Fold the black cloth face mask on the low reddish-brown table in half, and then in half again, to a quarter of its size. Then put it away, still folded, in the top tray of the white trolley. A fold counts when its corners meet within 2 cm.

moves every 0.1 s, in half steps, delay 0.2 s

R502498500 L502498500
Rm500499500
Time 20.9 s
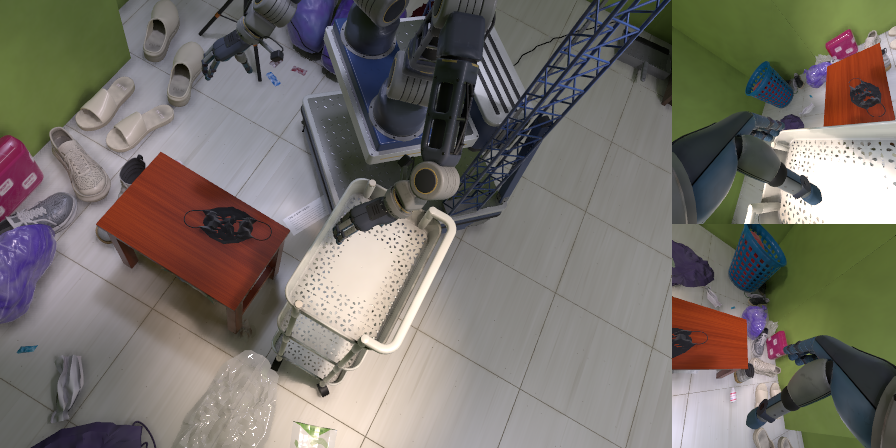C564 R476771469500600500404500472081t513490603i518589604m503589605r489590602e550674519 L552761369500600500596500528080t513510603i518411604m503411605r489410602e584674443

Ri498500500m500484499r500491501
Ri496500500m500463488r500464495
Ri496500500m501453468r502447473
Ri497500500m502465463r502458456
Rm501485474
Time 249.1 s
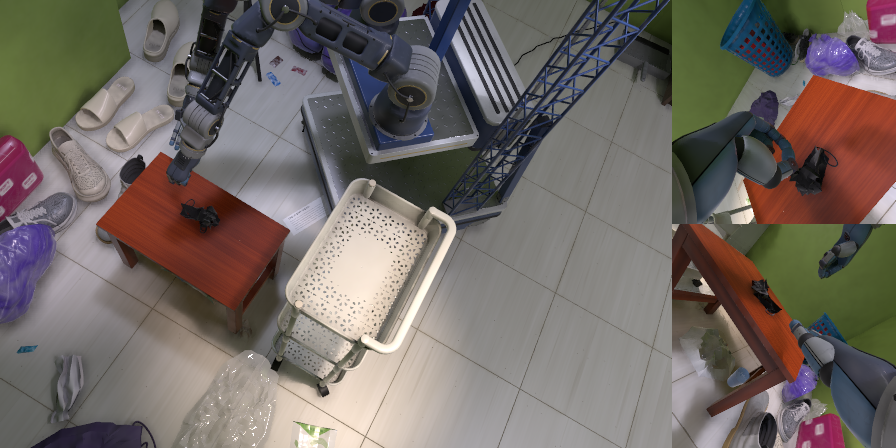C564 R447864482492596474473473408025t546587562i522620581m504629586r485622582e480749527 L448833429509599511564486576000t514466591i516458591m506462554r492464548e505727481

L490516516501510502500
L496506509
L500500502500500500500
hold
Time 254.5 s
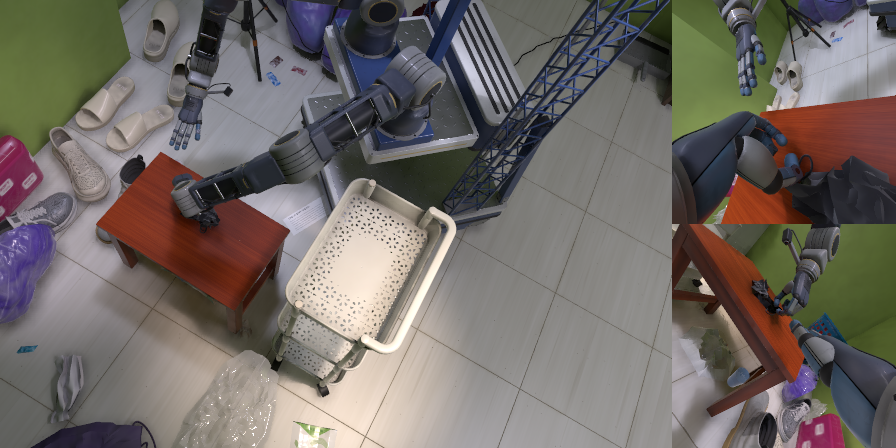C564 R447864482492596474473473408025t546587562i522620581m504629586r485622582e480749527 L450865432500600500537500407007t514475591i515446592m506464562r492466555e519766412

L501528502
L500524500
L502520500
L500512500
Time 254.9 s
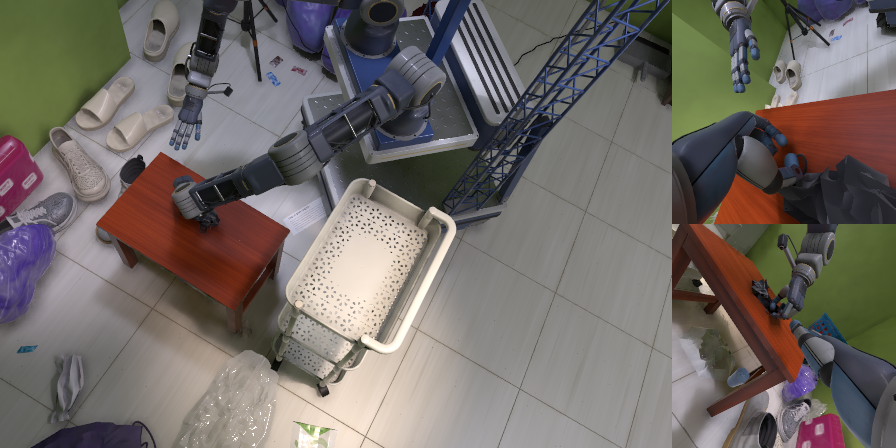C564 R447864482492596474473473408025t546587562i522620581m504629586r485622582e480749527 L450870432500600500537500407007t514475591i515446592m506464562r492466555e518772413

L500506500
hold
hold
hold
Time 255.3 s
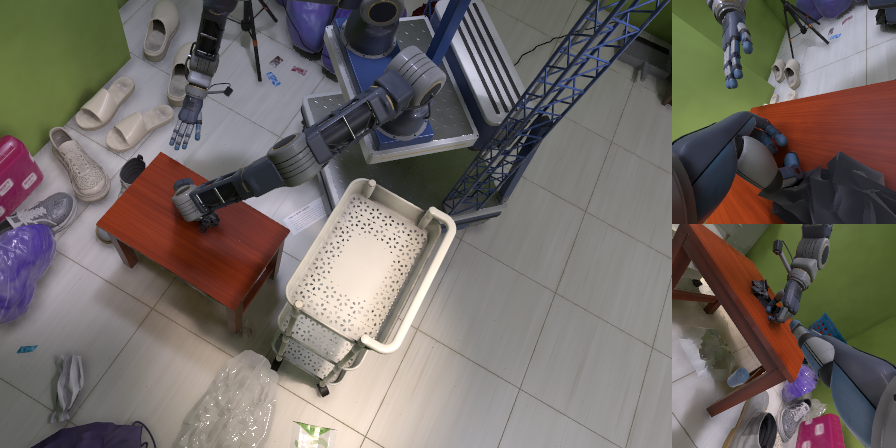C564 R447864482492596474473473408025t546587562i522620581m504629586r485622582e480749527 L450873432500600500537500407007t515475590i515447591m506464562r492466555e518774414

Lt500495500i500504501
L502500500
L502498500i500504500
Lt500497500i500505500
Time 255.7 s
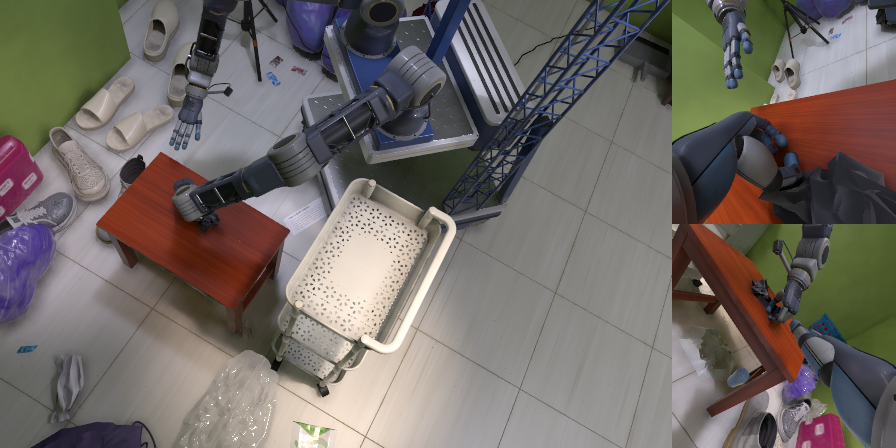C564 R447864482492596474473473408025t546587562i522620581m504629586r485622582e480750527 L450873433500600500537500407003t514472590i515449591m506464562r492466555e518773414

hold
Lt500503500i500504500
Li500504500
Li500504500
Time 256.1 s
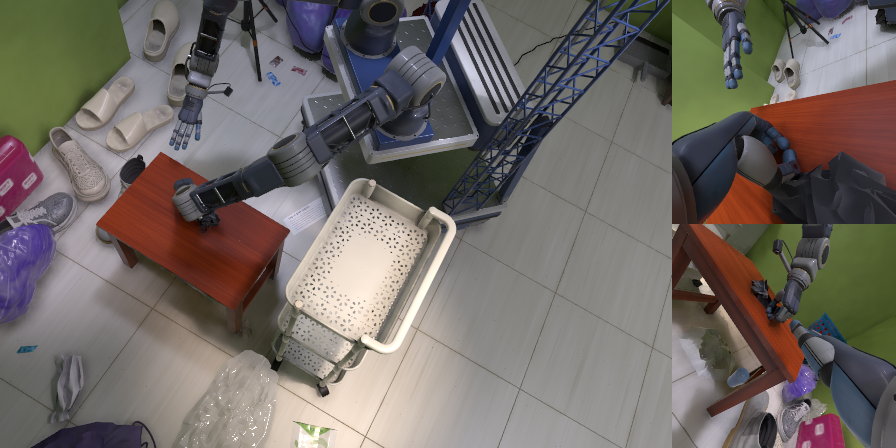C564 R447864482492596474473473408025t546587562i522620581m504629586r485622582e480749527 L450873433500600500537500407000t514470590i516454591m506464562r492466555e518773414

Li501504500
L500500498i501504499
Lt500497500i500501500
Lt500494499i500502499m500500499r500500499
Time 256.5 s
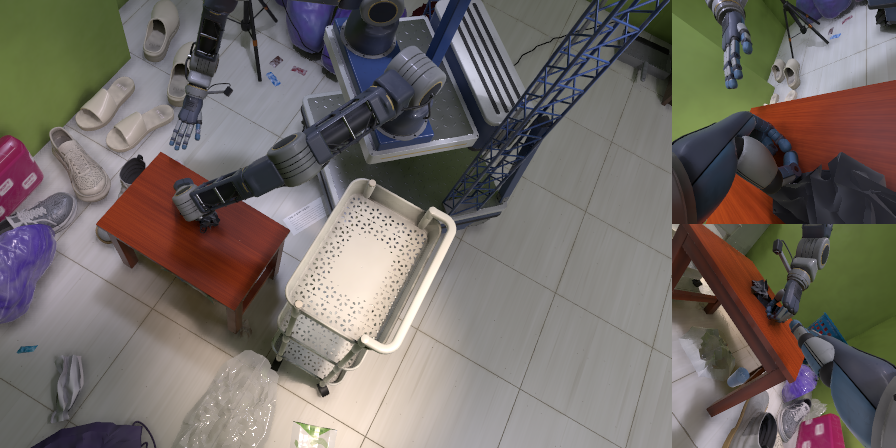C564 R447864482492596474473473408025t546587562i522620581m504629586r485622582e480749527 L450873432500600500537500407000t514473590i517459591m506464562r492466555e518773414

Lt500493498i500503498m500500497r500500497
hold
Lm500500497
Lm500500497r500500498
Lr500500498
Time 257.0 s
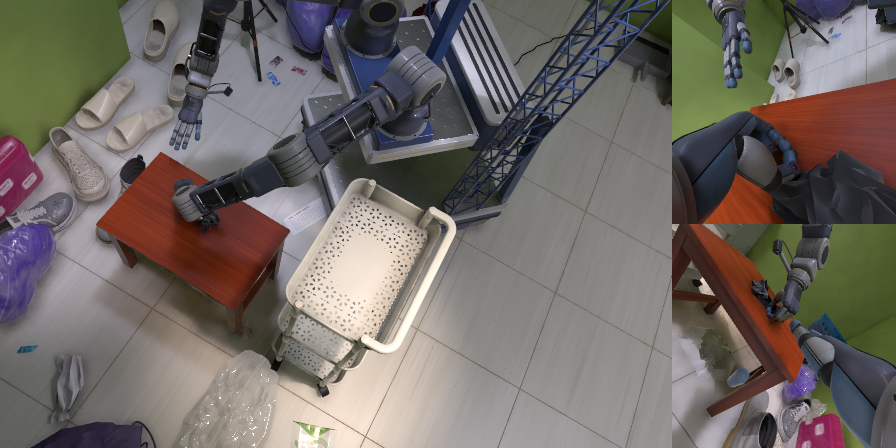C564 R447864482492596474473473408025t546587562i522620581m504629586r485622582e480749527 L450873432500600500537500407000t515470590i516459591m506463559r492466552e518773414

L500494500m500500497r500500498
L500490500r500500498
L500484498m500500498r500499498
L499478496m500499498
L500470492500494500500
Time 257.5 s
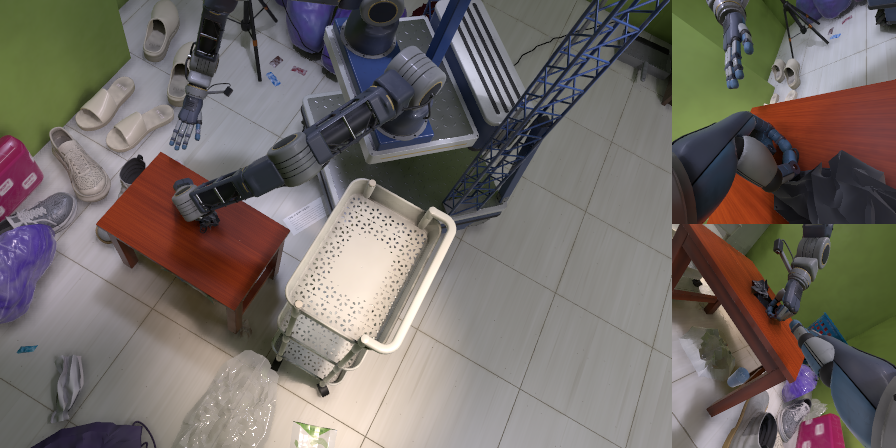C564 R447864482492596474473473408025t546587562i522620581m504629586r485622582e480749527 L450871432500600500537500407000t514470590i516459591m506463556r492466550e518772413

L506458485498484500500r500499499
L510448478497474497500
L512442476495468497500
L512440474495466497500
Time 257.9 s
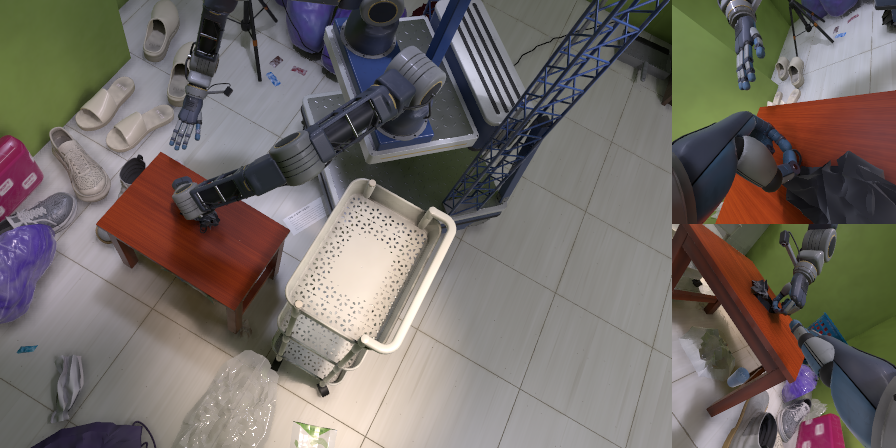C564 R447864482492596474473473408025t546587562i522620581m504629586r485622582e480749527 L451864429501600499544499410000t514470590i516459591m506462554r492465548e521762409

L512440474495466495500
L512440474495466495500
L512440476495466495500
L511444478495464497500
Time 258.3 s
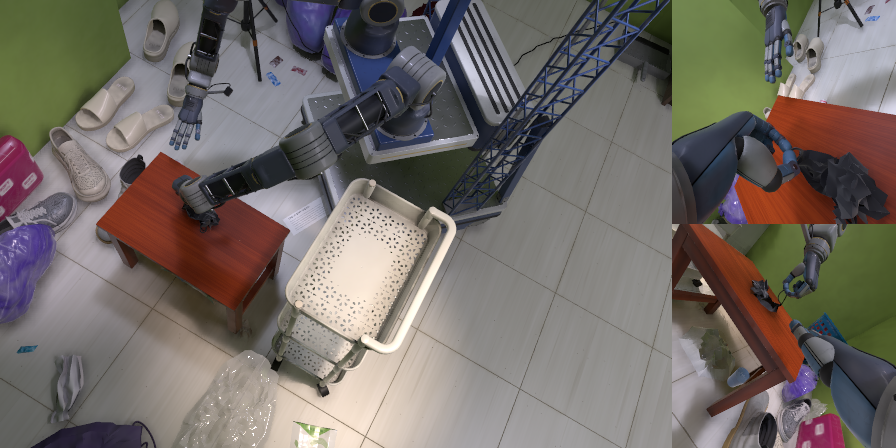C564 R447864482492596474473473408025t546587562i522620581m504629586r485622582e480749527 L453851424505600495566493425000t514470590i516459591m506462554r492465548e525745407

L511452482498464500500
L510458484500466500500
L510458486500466500500
L507458489500464500500
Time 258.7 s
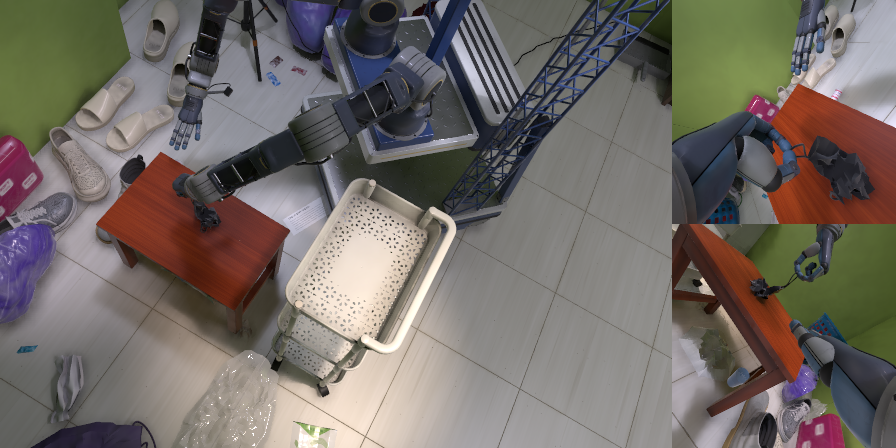C564 R447864482492596474473473408025t546587562i522620581m504629586r485622582e480749527 L456840419508600495584491446000t514470590i516459591m506462554r492465548e528731408

L507458487500464502500
L509458488500466502500
L509458488500466500500
L509458488500464500500
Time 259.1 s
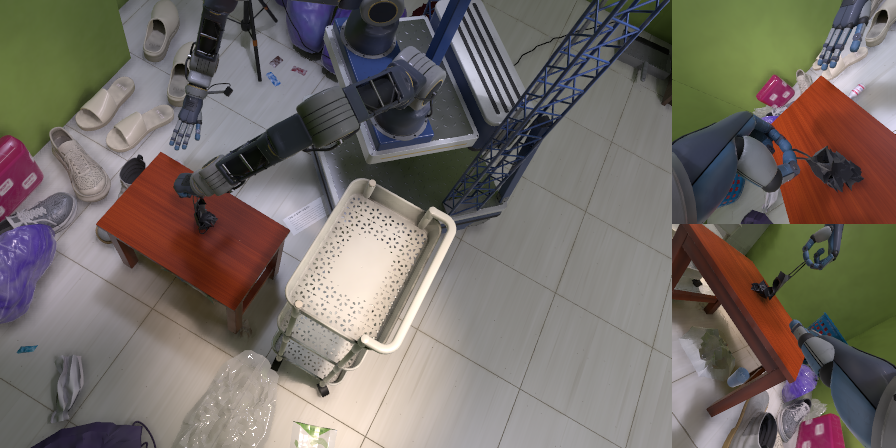C564 R447864482492596474473473408025t546587562i522620581m504629586r485622582e480749527 L457831416508600497595491470000t514470590i516459591m506462554r492465548e531720411

L509458488500464502500
L509458488500466502500
L509458488500466500500
L509458488500464500500
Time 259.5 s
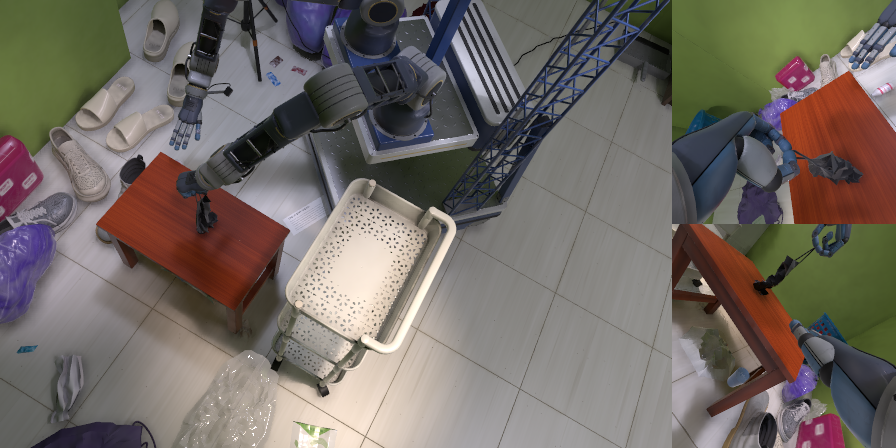C564 R447864482492596474473473408025t546587562i522620581m504629586r485622582e480749527 L459823413508600500600492497000t514470590i516459591m506462554r492465548e533710418

L509458488500464500500
L511458488500464500500
L509458488500466500500
L509460488500466500500
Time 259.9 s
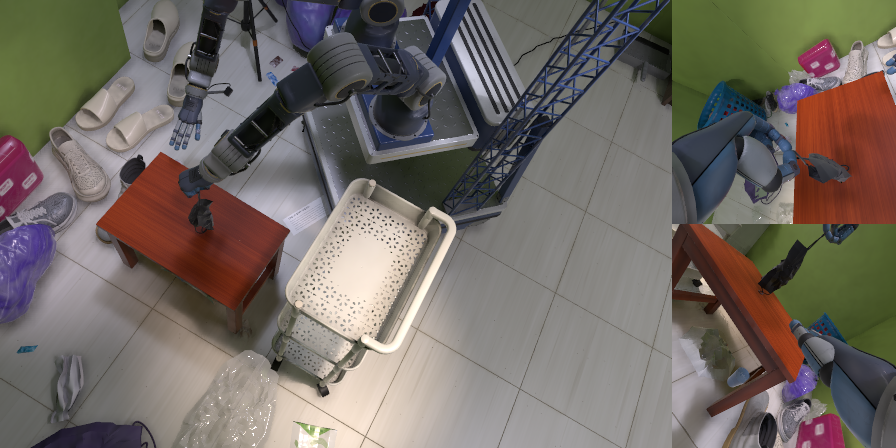C564 R447864482492596474473473408025t546587562i522620581m504629586r485622582e480749527 L461814410507600502597492524000t514470590i516459591m506462554r492465548e532701430

L509460488500464500500
L509462488498468500500
L508470492498476501500t501495498
L505482495500486502500
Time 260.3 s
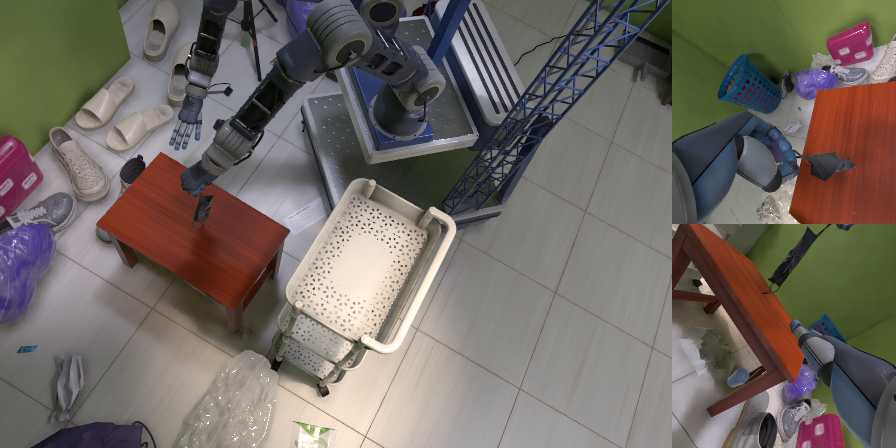C564 R447864482492596474473473408025t546587562i522620581m504629586r485622582e480749527 L463805408506600504587492549000t514470590i516459591m506462554r492465548e530695445

L502490499500494500500
hold
Li501504498
hold
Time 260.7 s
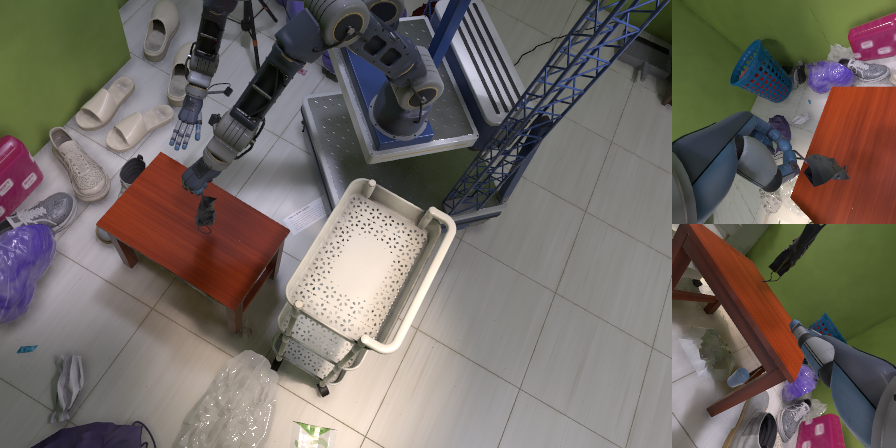C564 R447864482492596474473473408025t546587562i522620581m504629586r485622582e480749527 L463802407505600504582493557000t514470590i516459591m506462554r492465548e529694450

hold
hold
hold
hold
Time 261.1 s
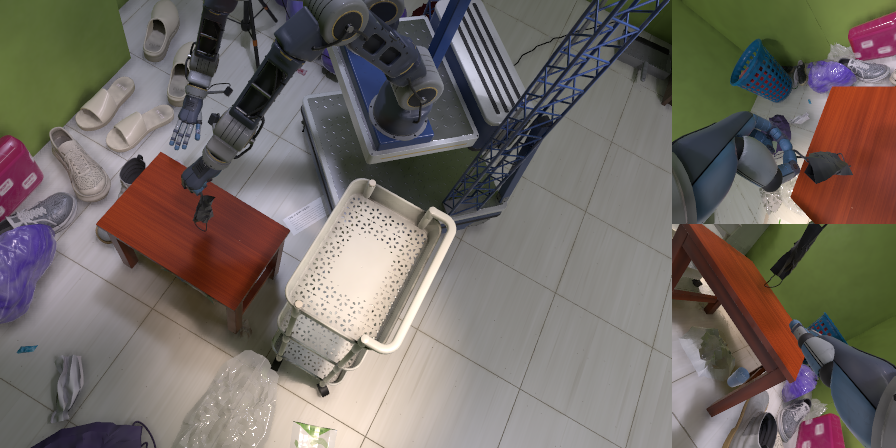C564 R447864482492596474473473408025t546587562i522620581m504629586r485622582e480749527 L463802407505600504582493557000t515470591i517459591m506462554r492465548e529694450

hold
hold
hold
hold
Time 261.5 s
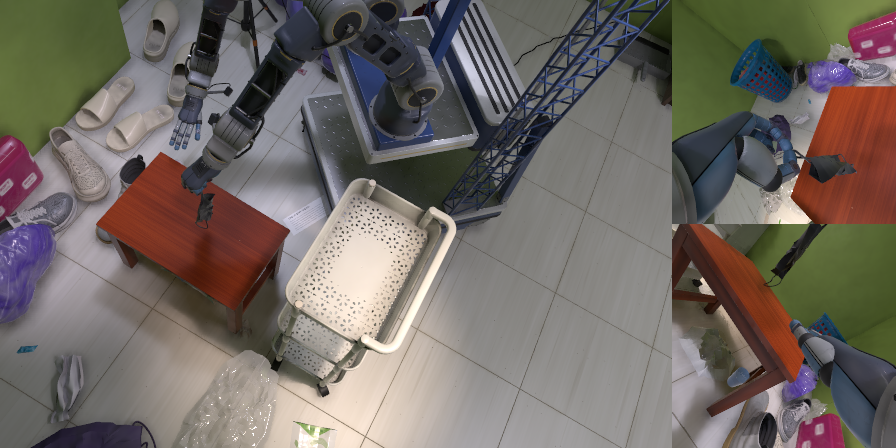C564 R447864482492596474473473408025t546587562i522620581m504629586r485622582e480749527 L463802407505600504582493557000t515470591i517459591m506462554r492465548e529694450

hold
hold
hold
hold
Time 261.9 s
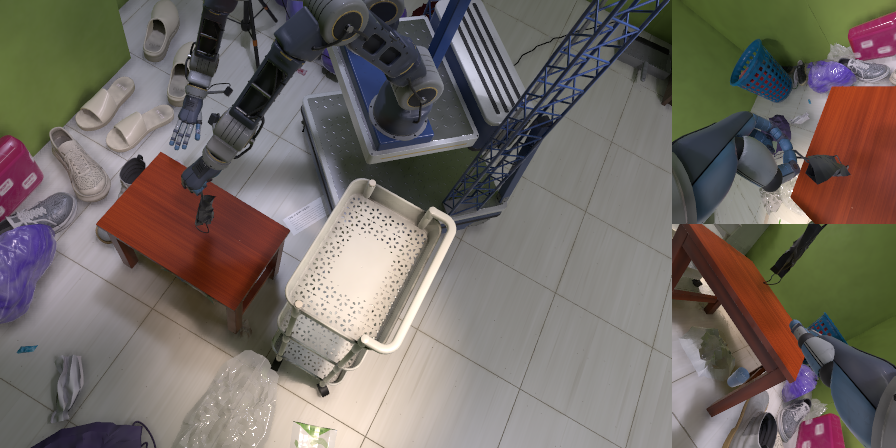C564 R447864482492596474473473408025t546587562i522620581m504629586r485622582e480749527 L463802407505600504582493557000t515470591i517459591m506462554r492465548e529694450

hold
hold
hold
hold
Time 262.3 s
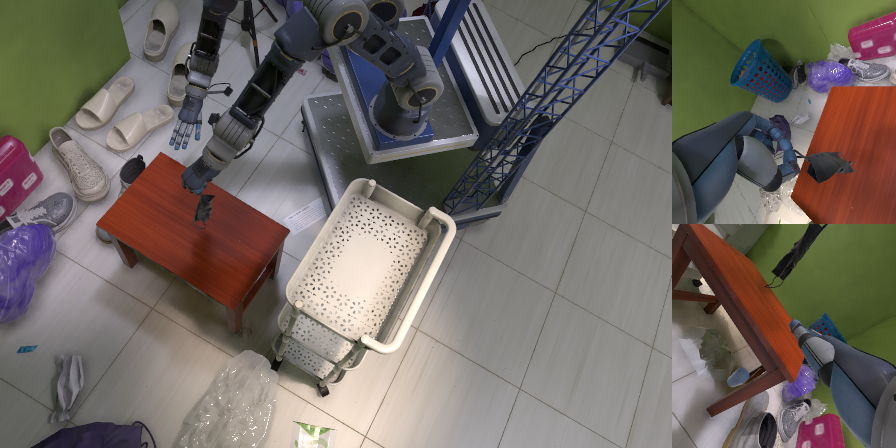C564 R447864482492596474473473408025t546587562i522620581m504629586r485622582e480749527 L463802407505600504582493557000t515470591i517459591m506462554r492465548e529694450

hold
hold
hold
L488498518500498500500
L471500536
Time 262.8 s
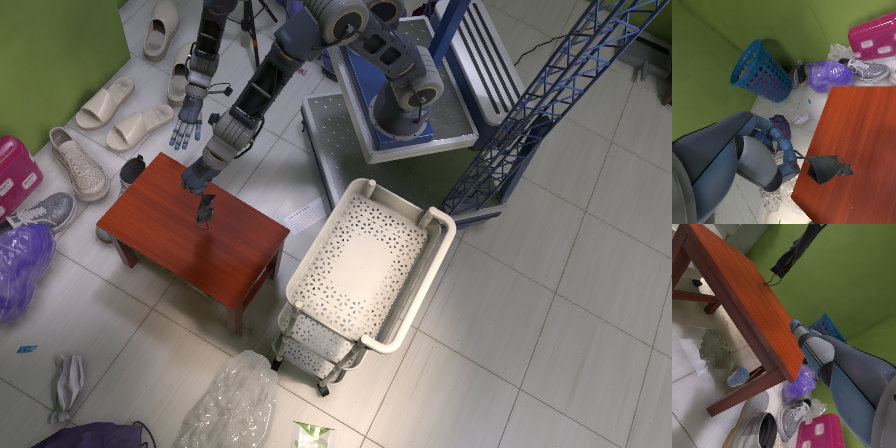C564 R447864482492596474473473408025t546587562i522620581m504629586r485622582e480749527 L463802407505600504582493557000t515470591i517459591m506462554r492465548e529694450

L457500551500498498500
L449500560500496498500
L445500567500496500500
L445500565500496500500e463544592
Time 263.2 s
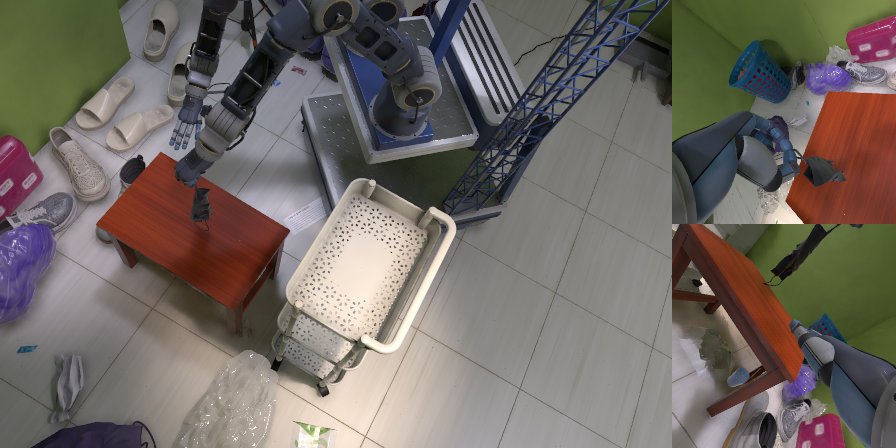C564 R447864482492596474473473408025t546587562i522620581m504629586r485622582e480749527 L456802415506600505581492558000t515470591i517459591m506462554r492465548e522699464

L445500565500494498500t500495498e466550591
L443500566e471550579
L443500565500496500500
L445502565500496500500
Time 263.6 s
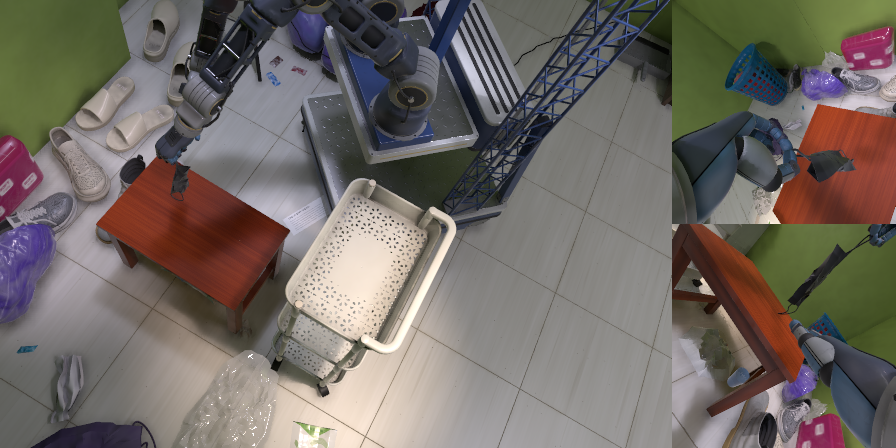C564 R447864482492596474473473408025t546587562i522620581m504629586r485622582e480749527 L443802430507600506579491561000t515470591i517459591m506462554r492465548e515708483

L451508560500496498500
L457514551500496498500
L479524526
L502534500
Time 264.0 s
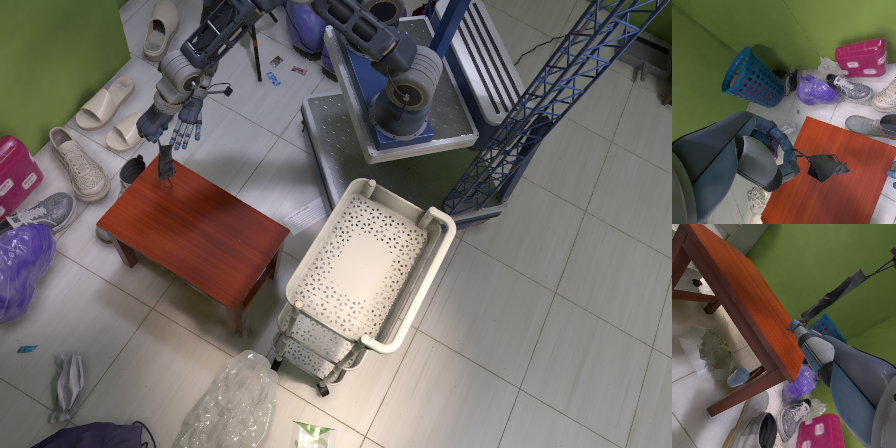C564 R447864482492596474473473408025t546587562i522620581m504629586r485622582e480749527 L431804444508599506577490563000t515470591i517459591m506462554r492465548e511720494

L514534483
L521530474
L525526471
L528524470
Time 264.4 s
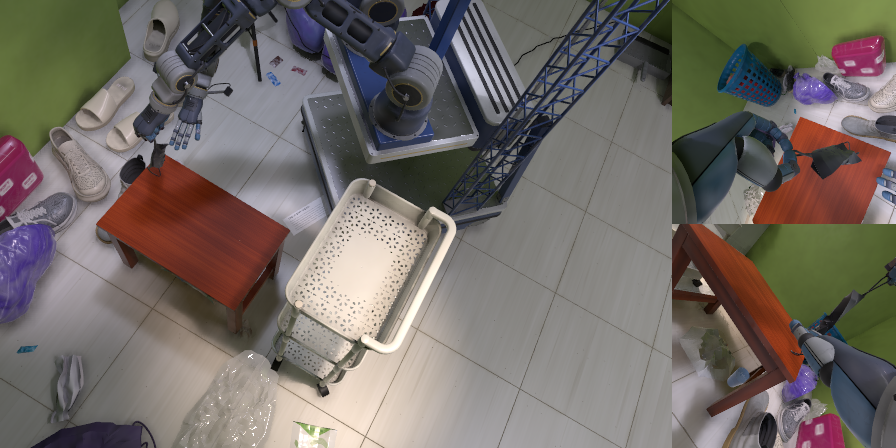C564 R447864482492596474473473408025t546587562i522620581m504629586r485622582e480749527 L431811443508599506576490564000t515470591i517459591m506462554r492465548e509722492

L528522468
L526522467
L526524469
L525528471
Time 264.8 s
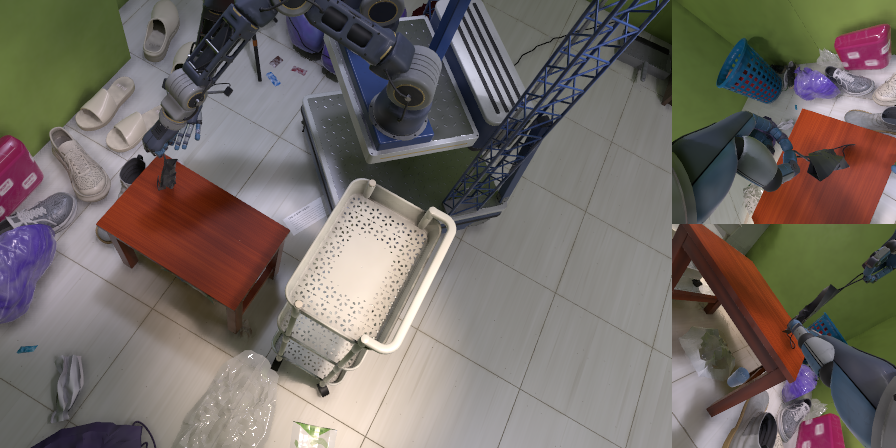C564 R447864482492596474473473408025t546587562i522620581m504629586r485622582e480749527 L437817436508599506576490564000t515470591i517459591m506462554r492465548e509719484

L528532468502506500500
L529534466502512499500
L529536464500514498500
L531538466500516498500
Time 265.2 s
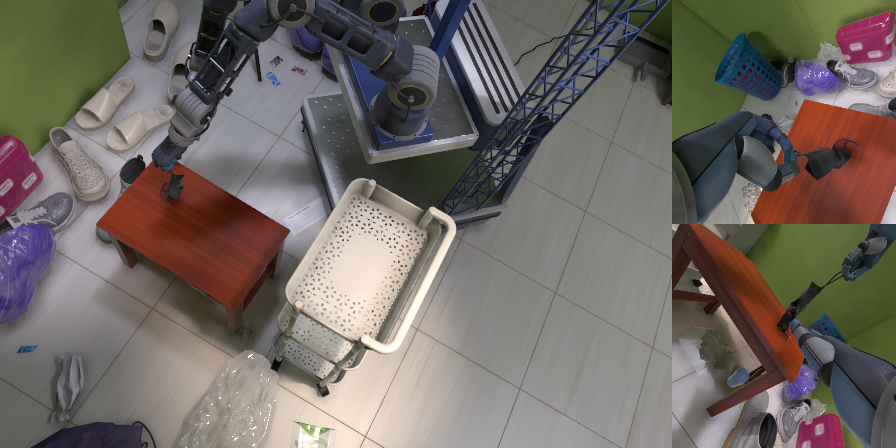C564 R447864482492596474473473408025t546587562i522620581m504629586r485622582e480749527 L443824429508599507578489561000t515470591i517459591m506462554r492465548e508717471

L531538466502516499500
L529536466502516499500
L529538464502516499500
L529536466502518499500
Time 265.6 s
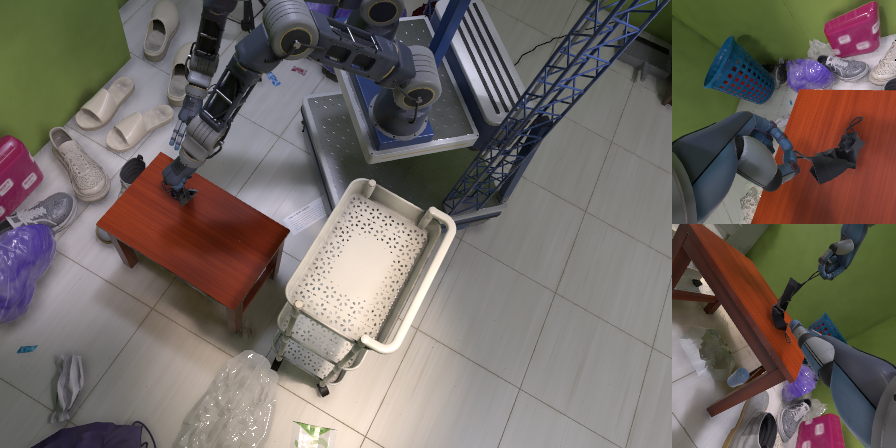C564 R447864482492596474473473408025t546587562i522620581m504629586r485622582e480749527 L449833422511599506585487551000t515470591i517459591m506462554r492465548e511718449

L528534470500522498500
L525530473500528498500
L521528474500532498500
L519524474500534498500
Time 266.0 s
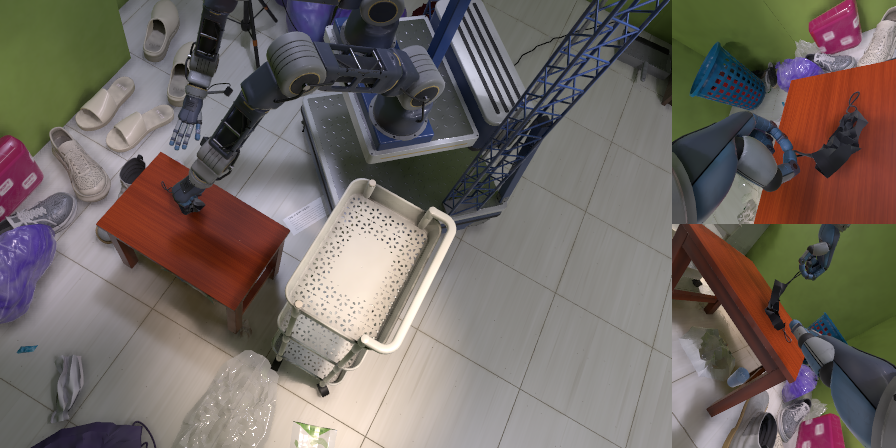C564 R447864482492596474473473408025t546587562i522620581m504629586r485622582e480749527 L455841415514599505592486537000t515470591i517459591m506462554r492465548e515723431

L520524476500536498500
L520524476501536496500
L520524478499536496500
L520524478499536498500
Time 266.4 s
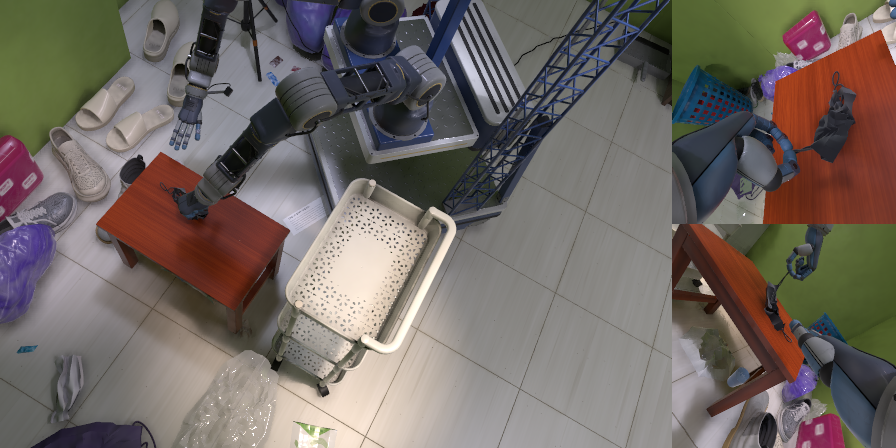C564 R447864482492596474473473408025t546587562i522620581m504629586r485622582e480749527 L460847409516599501598484512000t515470591i517459591m506462554r492465548e522729416

L520524476500536498500
L520524476501536496500
L520524476501536496500
L520524478500534498500
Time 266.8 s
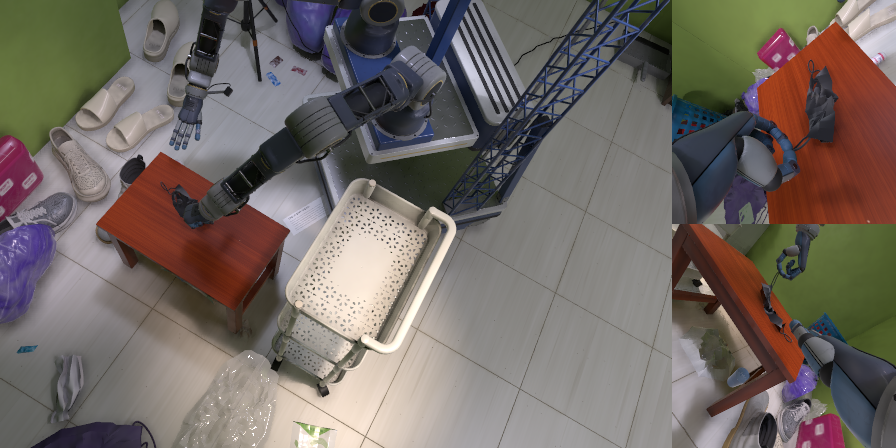C564 R447864482492596474473473408025t546587562i522620581m504629586r485622582e480749527 L464853403519598495597481484000t515470591i517459591m506462554r492465548e527737407

L520524478499534498500
L520524478499536498500e510534484
L520524476499536496500e510536486
L520524478499534496500
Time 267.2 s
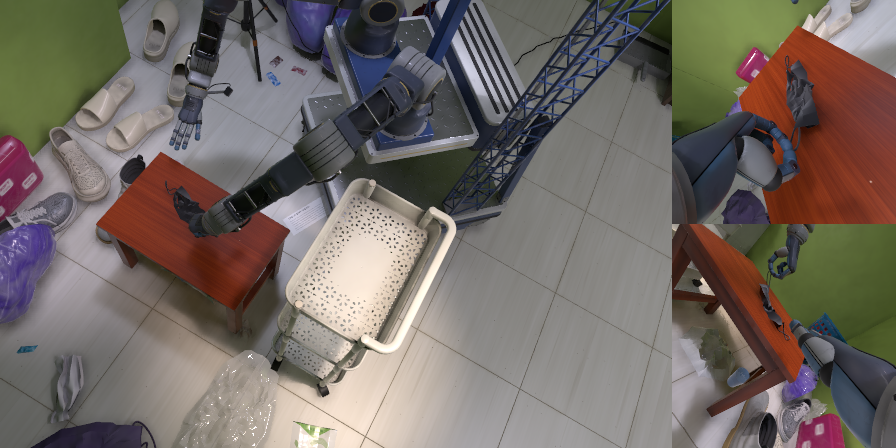C564 R447864482492596474473473408025t546587562i522620581m504629586r485622582e480749527 L468859398519598490589478459000t515470591i517459591m506462554r492465548e531745401

L517518481500528498500
L511512488500520498500
L508506494500510500500
L502500499500504500500
